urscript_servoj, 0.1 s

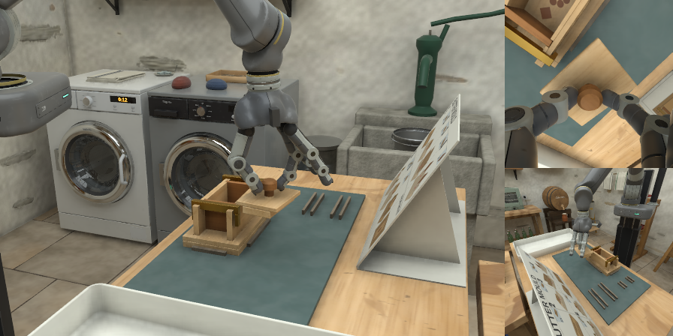R joints -15 41 -33 106 23 47 -66, 596 -96 157, 5 1 -100, 96 28 5, 24, tips 0 -24 175, 30 108 170, 0 23 177, -30 105 172. Torso joints 864. Base. Camera 570 -1037 502, 0 95 -32, 100 0 -1
servoj([-0.2690, 0.7108, -0.5758, 1.8568, 0.3972, 0.8167, -1.1550])
rq_move(215)
set_thumb([0.000, -0.024, 0.175])
set_index([0.030, 0.108, 0.170])
set_middle([0.000, 0.023, 0.177])
set_ring([-0.030, 0.105, 0.172])
set_torso([0.864])
set_base([0.000, 0.000, 0.0000])

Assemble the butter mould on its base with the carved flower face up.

servoj([-0.3557, 0.6280, -0.5880, 1.9597, 0.3661, 0.7879, -1.1362])
rq_move(240)
set_thumb([0.000, -0.006, 0.168])
set_index([0.030, 0.109, 0.170])
set_middle([0.000, -0.005, 0.166])
set_ring([-0.030, 0.099, 0.175])
set_base([0.000, 0.000, -0.0001])
